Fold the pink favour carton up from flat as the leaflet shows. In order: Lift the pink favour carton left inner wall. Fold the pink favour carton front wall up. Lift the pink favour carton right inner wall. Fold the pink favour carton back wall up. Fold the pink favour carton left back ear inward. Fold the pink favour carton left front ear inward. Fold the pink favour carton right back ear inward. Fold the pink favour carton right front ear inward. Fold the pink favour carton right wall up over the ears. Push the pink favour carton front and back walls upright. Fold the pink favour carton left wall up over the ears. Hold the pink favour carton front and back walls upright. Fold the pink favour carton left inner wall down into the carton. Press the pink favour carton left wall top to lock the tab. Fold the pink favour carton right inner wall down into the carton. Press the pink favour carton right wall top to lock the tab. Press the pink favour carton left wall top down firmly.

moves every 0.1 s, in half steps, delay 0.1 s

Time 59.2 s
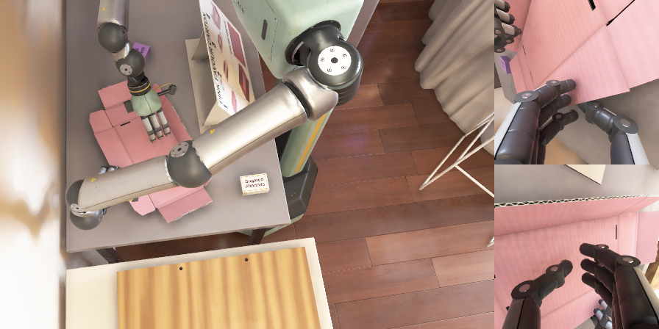C567 R460811403525587456542450424010t500485645i523513647m500513647r477513647e435737507 L433815370510572569490570429006t500509644i523490645m500485647r477497643e492720343

R504538497 L518498505500494500500
R500538504 L524496506498494499500t500494497i500502499m500507498
R498538508 L529494506497494501500t500499500i500499500m500500501
R497534510t500496502 L528492510t500501500m500499500r500499500
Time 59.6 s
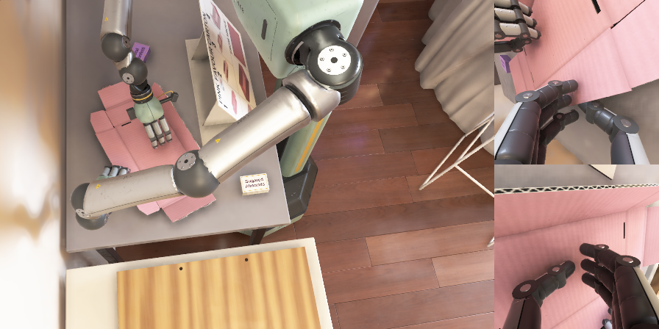C567 R460819404525586456542450425000t500495640i523513647m500513647r477513647e437740508 L438815371507572569493569428007t500512644i523491645m500487646r477498643e498720335

Rt500491505 L523492508500496500500i500496501m500497500r500498500
R497514501t500485508 L516488504498498499500t500498499i500499501m500498500r500499500
Rt500482509 L511482501493502501500i500499500m500498500r500499500
Rt500479509 L513472505488508501500t500499498i500496500m500496500r500496500
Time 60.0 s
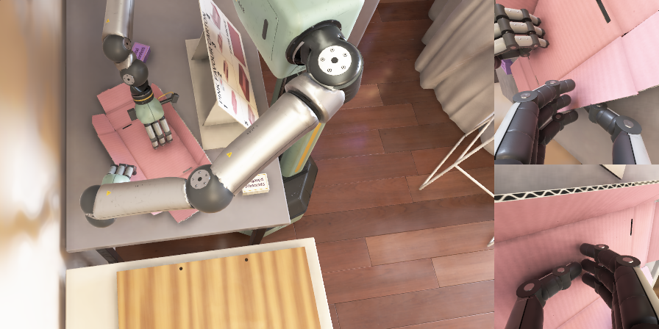C567 R460820404525586456542449425000t500498639i523513647m500513647r477513647e438741508 L440813371506574567493567426013t500515645i523489646m500485646r477496643e503719329

Rt500476510 L521464511486516501500t500504498i500492500m500493500r500489501
R498512504502500501500t500473510 L530464516486522501500t500509498i500488501m500490500r500482503
Rt500471510 L538470522487524502500t500512498i500487501m500488500r500478503
Rt500469509 L542478522490524502500t500510498m500492500r500484502
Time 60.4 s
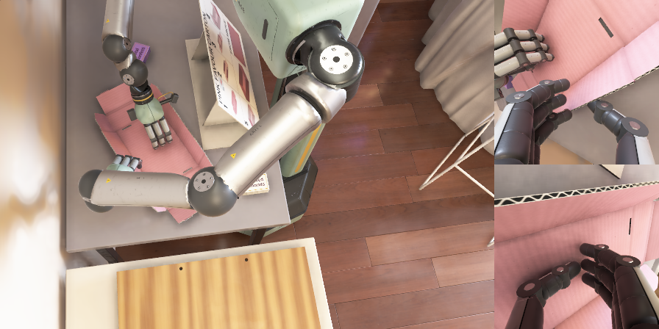C567 R460819404525586456543449425000t500496641i523513647m500513647r477513647e437741508 L447806374514581557479559422038t500529645i523476646m500473646r477478646e504712325

Rt500467509 L546488524494524499500t500507498m500496500r500492501
Rt500466509 L546498524496524498500t500502499m500501500
Rt500465509 L548508525499522497500
Rt500464509 L546518524501518498500t500496500
